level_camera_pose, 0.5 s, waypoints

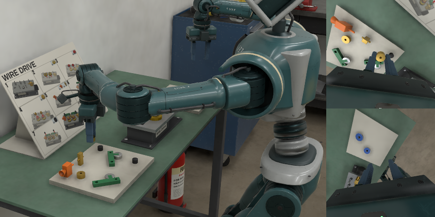R 162 604 1847, 0 100 0, 97 0 26, 45. L -209 716 1360, 0 100 0, 8 0 100, 25. Base. Camera 791, 1 41 91, 100 -3 0
R540651712500600500597500526045 L448679590500600500508500600025 B500500500

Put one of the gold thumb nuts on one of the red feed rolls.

L455668597500600500458500591000
